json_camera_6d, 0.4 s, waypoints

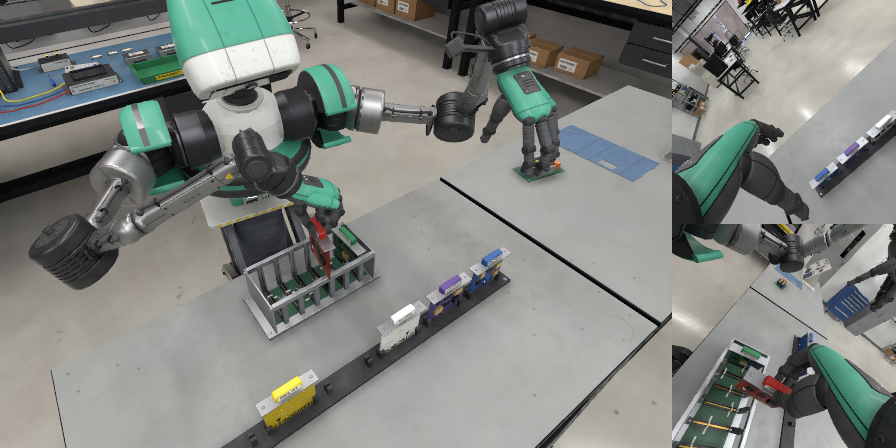R -33 3 790, 2 74 67, 91 -29 30, 9, tips 14 34 124, 24 58 125, 6 59 125, -10 42 56, -22 41 51. L 302 -125 728, 2 73 68, -43 -60 67, 96, tips 15 12 123, 21 -106 124, 4 -106 125, -13 -107 122, -28 -104 102. Camera 773, -2 -74 -68
{"right": {"position": [-0.033, 0.003, 0.790], "rotation": [-0.414, -0.608, 0.677, 0.910, -0.290, 0.296], "gripper": 0.009, "thumb": [0.014, 0.034, 0.124], "index": [0.024, 0.058, 0.125], "middle": [0.006, 0.059, 0.125], "ring": [-0.010, 0.042, 0.056], "little": [-0.022, 0.041, 0.051]}, "left": {"position": [0.302, -0.125, 0.728], "rotation": [-0.901, 0.309, -0.304, -0.433, -0.605, 0.669], "gripper": 0.096, "thumb": [0.015, 0.012, 0.123], "index": [0.021, -0.106, 0.124], "middle": [0.004, -0.106, 0.125], "ring": [-0.013, -0.107, 0.122], "little": [-0.028, -0.104, 0.102]}}

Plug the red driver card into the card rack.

{"right": {"position": [-0.005, -0.037, 0.841], "rotation": [-0.566, -0.548, 0.616, 0.824, -0.398, 0.403], "gripper": 0.000, "thumb": [0.016, 0.047, 0.120], "index": [0.022, 0.051, 0.123], "middle": [0.006, 0.054, 0.123], "ring": [-0.010, 0.041, 0.057], "little": [-0.021, 0.041, 0.051]}, "left": {"position": [0.302, -0.125, 0.728], "rotation": [-0.901, 0.308, -0.304, -0.433, -0.604, 0.669], "gripper": 0.096, "thumb": [0.015, 0.012, 0.123], "index": [0.021, -0.106, 0.124], "middle": [0.004, -0.106, 0.125], "ring": [-0.013, -0.107, 0.122], "little": [-0.028, -0.104, 0.102]}}
